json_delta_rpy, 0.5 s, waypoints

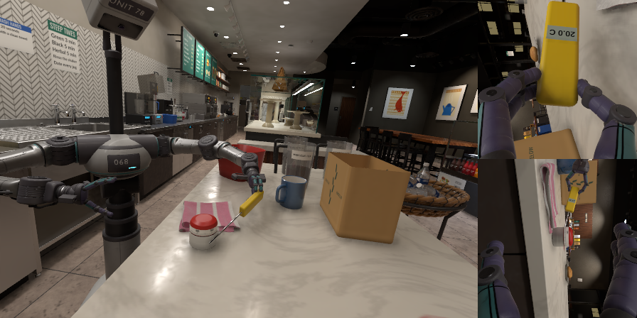R 380 -86 921, 46 88 -10, 5 9 99, 83, tips 0 -50 96, 8 49 97, -8 49 97. L 588 250 943, 82 -50 -28, -22 17 -96, 26, tips 0 19 96, 8 -18 96, -8 -18 96. Camera 1007 -164 1176, -76 61 -22, 61 79 8

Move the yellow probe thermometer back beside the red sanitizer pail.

{"right": {"position": {"x": -0.2, "y": 0.0, "z": 0.1}, "thumb": {"thumb_x": 0.0, "thumb_y": 0.1, "thumb_z": 0.1}, "index": {"index_x": 0.0, "index_y": -0.1, "index_z": 0.0}, "middle": {"middle_x": 0.0, "middle_y": -0.1, "middle_z": 0.0}}, "left": {"position": {"x": -28.7, "y": 17.0, "z": 28.2}, "rotation": {"roll": -8.0, "pitch": 6.8, "yaw": 17.1}, "grip": 0.13, "thumb": {"thumb_x": 0.0, "thumb_y": -29.8, "thumb_z": -16.9}, "index": {"index_x": 0.0, "index_y": 24.8, "index_z": -12.7}, "middle": {"middle_x": 0.0, "middle_y": 23.7, "middle_z": -9.8}}}
